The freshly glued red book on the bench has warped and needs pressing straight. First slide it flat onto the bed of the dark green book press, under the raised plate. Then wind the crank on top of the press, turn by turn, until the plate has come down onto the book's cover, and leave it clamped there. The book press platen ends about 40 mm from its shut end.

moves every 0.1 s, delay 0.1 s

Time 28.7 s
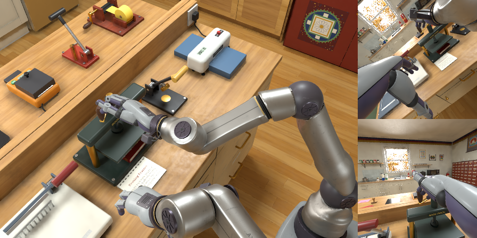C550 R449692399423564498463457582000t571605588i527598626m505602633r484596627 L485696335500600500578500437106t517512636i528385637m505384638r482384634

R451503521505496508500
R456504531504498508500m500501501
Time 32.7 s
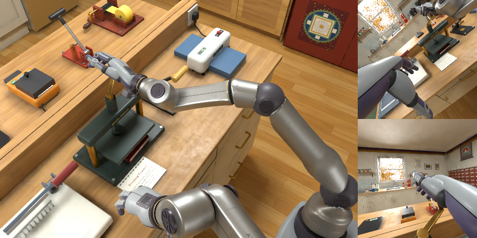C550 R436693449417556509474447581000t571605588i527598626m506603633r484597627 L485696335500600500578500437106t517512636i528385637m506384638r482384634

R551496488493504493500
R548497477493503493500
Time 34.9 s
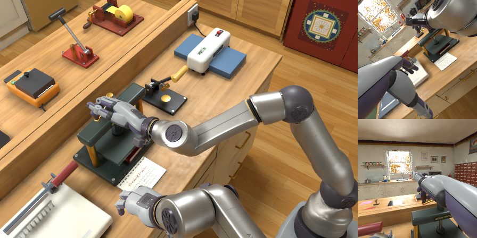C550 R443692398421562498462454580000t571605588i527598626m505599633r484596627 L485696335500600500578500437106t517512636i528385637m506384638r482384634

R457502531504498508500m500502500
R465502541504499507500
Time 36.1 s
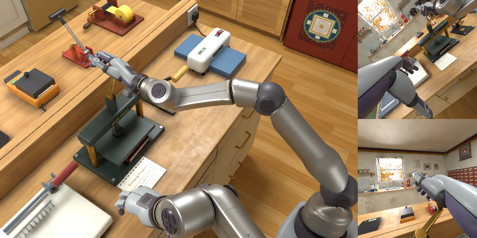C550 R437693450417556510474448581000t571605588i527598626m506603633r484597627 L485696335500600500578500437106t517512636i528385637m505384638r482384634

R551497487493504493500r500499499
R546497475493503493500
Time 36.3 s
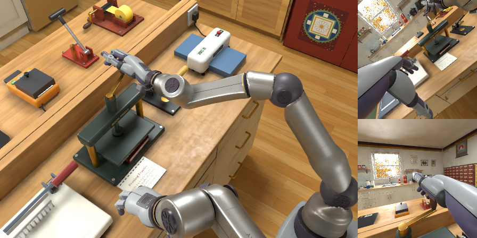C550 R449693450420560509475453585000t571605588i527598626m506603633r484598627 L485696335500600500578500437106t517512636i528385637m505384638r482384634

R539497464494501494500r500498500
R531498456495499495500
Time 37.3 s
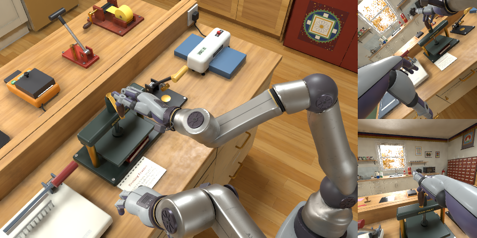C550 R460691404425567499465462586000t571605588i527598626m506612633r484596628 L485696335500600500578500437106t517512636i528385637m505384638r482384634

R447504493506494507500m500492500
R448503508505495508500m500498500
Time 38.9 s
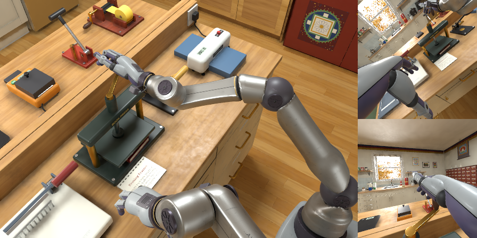C550 R443693451419557510475450583000t571605588i527598626m506603633r484597627 L485696335500600500578500437106t517512636i528385637m506384638r482384634

R547497475493502493500r500499500
R540497465494501494500
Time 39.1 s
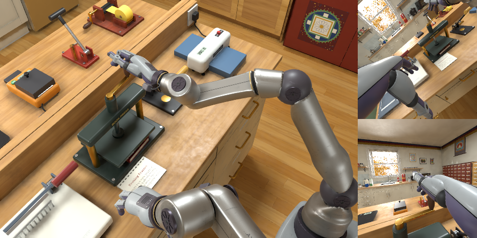C550 R454692448422562509475456586000t571605588i527598626m506603633r484598627 L485696335500600500578500437106t517512636i528385637m505384638r482384634

R531497456495500495500
R521499451496499496500r500498500
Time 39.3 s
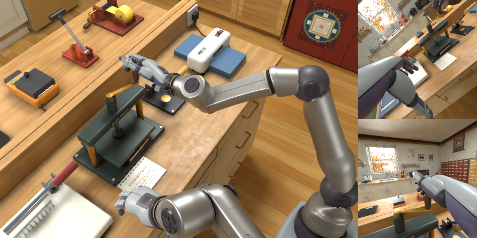C550 R464692441424565507474461588000t571605588i527598626m506603633r484598627 L485696335500600500578500437106t517512636i528385637m506384638r482384634

R510499447497497497500
R498500446499496498500
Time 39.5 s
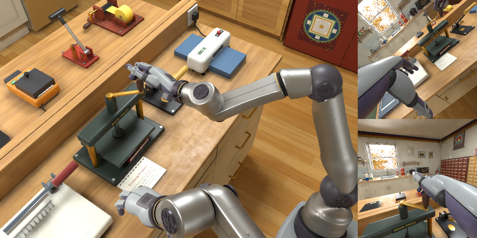C550 R469691431426567504473464589000t571605588i527598626m505603633r484598627 L485696335500600500578500437106t517512636i528385637m505384638r482384634

R487500447501495499500
R476501451502494501500
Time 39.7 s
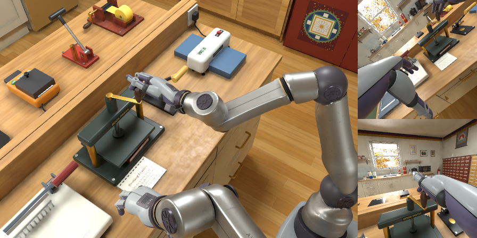C550 R469691419426568502470465589000t571605588i527598626m506605633r484596627 L485696335500600500578500437106t517512636i528385637m506384638r482384634

R466502458503494503500m500495499
R457503467504494504500m500492499
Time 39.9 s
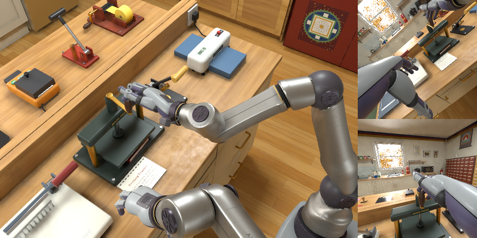C550 R464691408426567500467464587000t571605588i527598626m506609633r484596627 L485696335500600500578500437106t517512636i528385637m505384638r482384634

R451503476506494505500m500488500
R450503490506494506500m500493500
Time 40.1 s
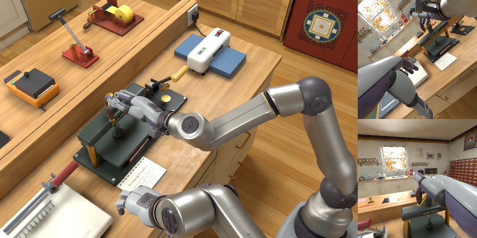C550 R455692401424565498464460584000t571605588i527598626m506606633r484596627 L485696335500600500578500437106t517512636i528385637m505384638r482384634

R456503502505495507500
R468502507503497506500
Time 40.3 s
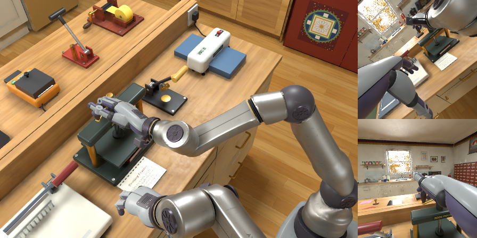C550 R444692398422563498462455581000t571605588i527598626m506599633r484596627 L485696335500600500578500437106t517512636i528385637m506384638r482384634

R484501505m500503500r500501500
hold
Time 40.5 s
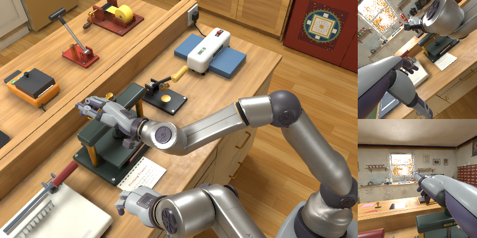C550 R437693399420560498462451578000t571605588i527598626m505599633r484595627 L485696335500600500578500437106t517512636i528385637m506384638r482384634

Rm500503500
hold
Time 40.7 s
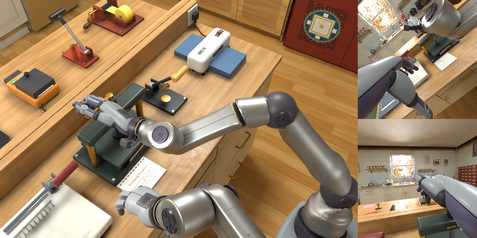C550 R435693400419559498462451578000t571605588i527598626m506601633r484595627 L485696335500600500578500437106t517512636i528385637m506384638r482384634

R494500504501500501500r500502500
R482501511502499503500
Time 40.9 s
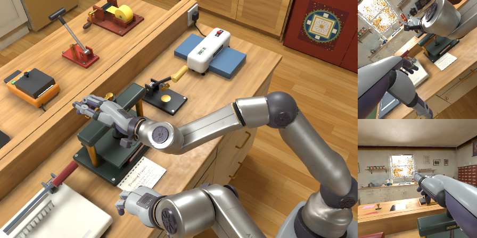C550 R435693400419559498462451578000t571605588i527598626m505602633r484595627 L485696335500600500578500437106t517512636i528385637m505384638r482384634

R473502521503499505500
R470503533503499505500
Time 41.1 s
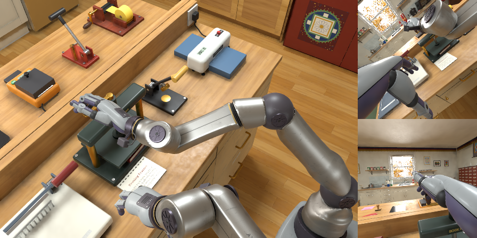C550 R432693402418557498463449577000t571605588i527598626m506602633r484596627 L485696335500600500578500437106t517512636i528385637m505384638r482384634

R473502541503500505500
R480502546503501505500
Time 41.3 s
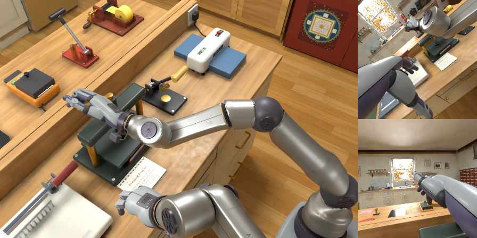C550 R425693409416554499464446576000t571605588i527598626m505602633r484596627 L485696335500600500578500437106t517512636i528385637m505384638r482384634

R490501549502503504500
R501500550500504502500
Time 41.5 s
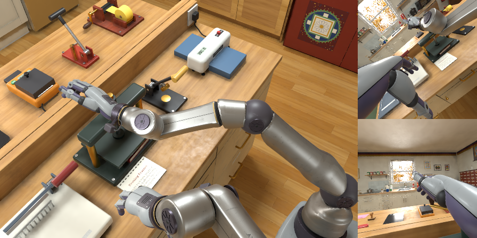C550 R420694419414552501466443575000t571605588i527598626m505602633r484596627 L485696335500600500578500437106t517512636i528385637m506384638r482384634

R511500549499504500500
R521499547499505499500
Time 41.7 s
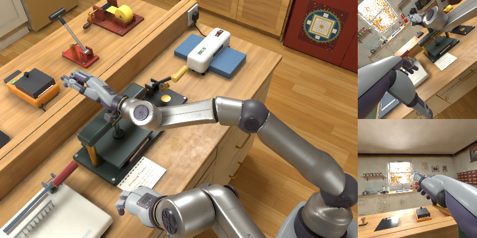C550 R420694430414550503469442576000t571605588i527598626m506602633r484596627 L485696335500600500578500437106t517512636i528385637m506384638r482384634

R530498540498506497500r500501500
R538499533496506495500
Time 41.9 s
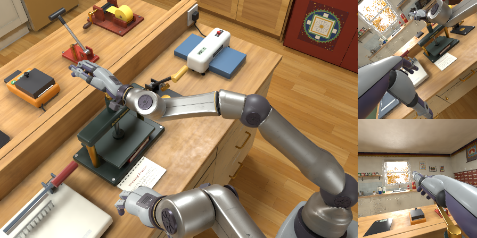C550 R424693440414551506472443577000t571605588i527598626m505602633r484596627 L485696335500600500578500437106t517512636i528385637m506384638r482384634

R544498522495505494500
R548497510494505494500
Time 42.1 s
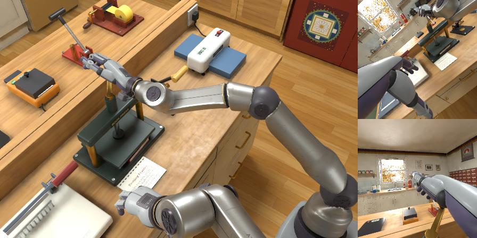C550 R433693448416554509474446580000t571605588i527598626m505602633r484597627 L485696335500600500578500437106t517512636i528385637m506384638r482384634

R550497499493505493500
R549497488493504493500r500499500
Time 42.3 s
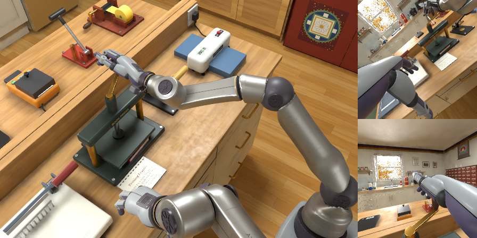C550 R443693451419558510474450583000t571605588i527598626m506602633r484598627 L485696335500600500578500437106t517512636i528385637m506384638r482384634

R544498477494502494500
R538497467495501494500
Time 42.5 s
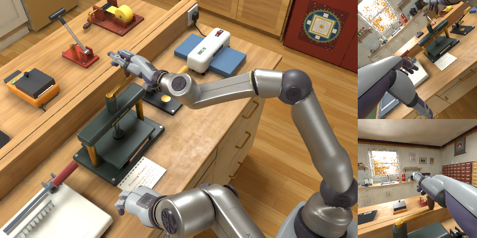C550 R454692448422562509475456586000t571605588i527598626m506602633r484598627 L485696335500600500578500437106t517512636i528385637m506384638r482384634

R530497460495500495500r500498500
R521498454496499496500
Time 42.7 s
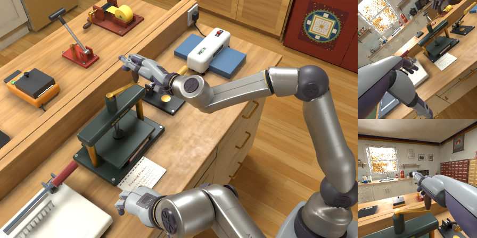C550 R463692442424565507474460588000t571605588i527598626m506602633r484598627 L485696335500600500578500437106t517512636i528385637m505384638r482384634

R512499453497498497500r500498500
R504500456498497498500r500498500
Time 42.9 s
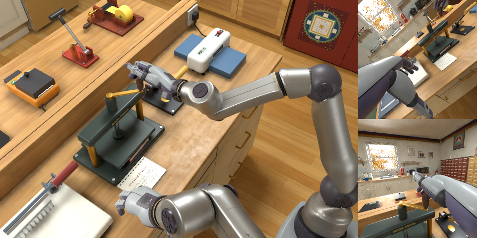C550 R468691432426567505473464589000t571605588i527598626m505602633r484597627 L485696335500600500578500437106t517512636i528385637m506384638r482384634

R498500462499497499500r500498500
R494500470500497499500r500499500
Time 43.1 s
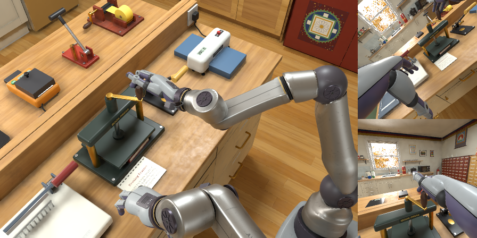C550 R470691422427568502471466589000t571605588i527598626m506604633r484596627 L485696335500600500578500437106t517512636i528385637m506384638r482384634

R493500476501497500500m500497500r500501500
R493500481r500501500
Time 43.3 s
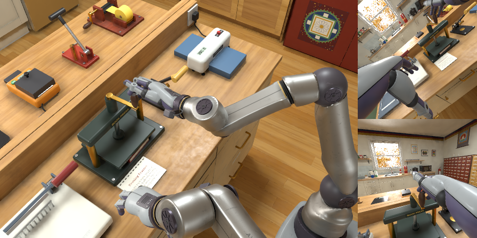C550 R469691416427568501469466589000t571605588i527598626m506606633r484595627 L485696335500600500578500437106t517512636i528385637m505384638r482384634

R494501487m500494500
R496500492500499500500m500492500
